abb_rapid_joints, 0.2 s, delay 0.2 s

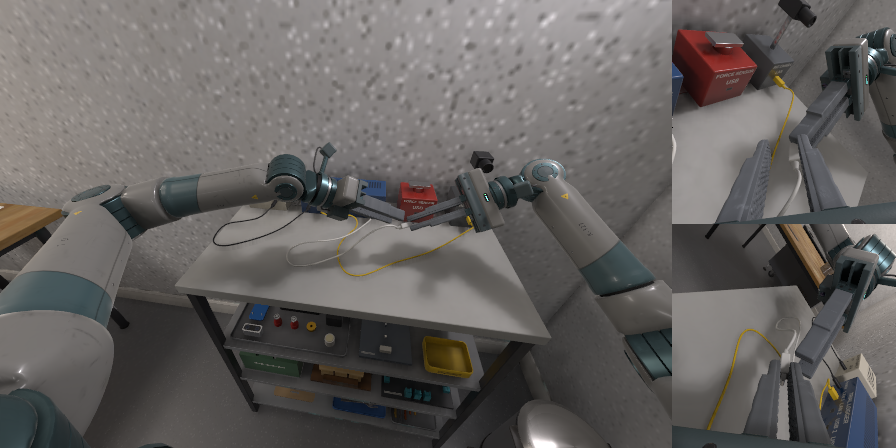R joints 67 22 -46 77 -62 85 -105, 635 17 113, -31 86 -41, 55 51 66, 10. L joints 80 52 -75 121 -105 38 60, 632 65 122, 46 -76 -46, -44 -64 63, 31. Torso joints 564. Base. Head 20 36. Camera 138 30 454, 76 27 -60, 33 -94 0
T_ROB_R: MoveAbsJ [66.6,22.1,-45.6,77.3,-62.1,84.8,-104.6], vmax, fine, tool0;
T_ROB_R: g_MoveTo 9.6;
T_ROB_L: MoveAbsJ [80.2,52.0,-74.7,121.2,-104.8,37.9,59.6], vmax, fine, tool0;
T_ROB_L: g_MoveTo 30.8;
Set_torso [563.8];
Set_base [0.0,0.0,0.0];
Set_head [19.5,36.4];

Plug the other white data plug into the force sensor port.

T_ROB_R: MoveAbsJ [68.4,21.0,-43.9,70.5,-60.9,90.1,-115.9], vmax, fine, tool0;
T_ROB_R: g_MoveTo 0.0;
T_ROB_L: MoveAbsJ [79.8,52.1,-74.8,119.9,-95.3,33.4,51.0], vmax, fine, tool0;
Set_torso [561.6];
